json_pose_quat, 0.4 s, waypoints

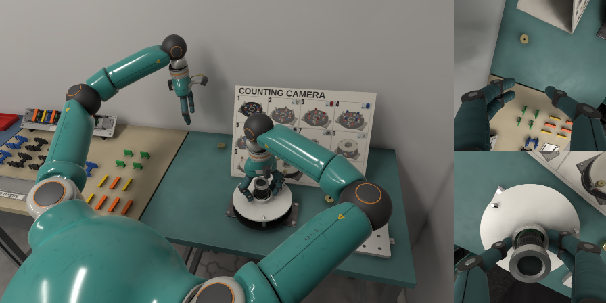R 483 -71 78, 1 0 -100, 82 -57 1, 53, tips 0 -36 145, 12 34 146, -12 34 146. L 585 269 180, 0 -1 -100, -79 -61 1, 48, tips 0 33 145, 12 -32 146, -12 -32 146. Base. Camera -59 -406 789, 59 48 -65, 57 -82 -9
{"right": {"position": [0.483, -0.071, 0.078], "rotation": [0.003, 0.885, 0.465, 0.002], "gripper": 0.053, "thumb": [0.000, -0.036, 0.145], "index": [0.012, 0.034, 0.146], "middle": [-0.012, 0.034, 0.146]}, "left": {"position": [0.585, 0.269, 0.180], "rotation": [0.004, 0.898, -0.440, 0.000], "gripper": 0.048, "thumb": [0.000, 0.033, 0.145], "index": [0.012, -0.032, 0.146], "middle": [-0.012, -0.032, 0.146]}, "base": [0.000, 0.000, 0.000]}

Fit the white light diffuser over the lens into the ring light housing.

{"right": {"position": [0.483, -0.077, 0.114], "rotation": [0.003, 0.885, 0.465, 0.001], "gripper": 0.067, "thumb": [0.000, -0.044, 0.145], "index": [0.012, 0.042, 0.146], "middle": [-0.012, 0.042, 0.146]}, "left": {"position": [0.640, 0.223, 0.115], "rotation": [0.001, 0.984, -0.180, 0.001], "gripper": 0.047, "index": [0.012, -0.031, 0.146]}}
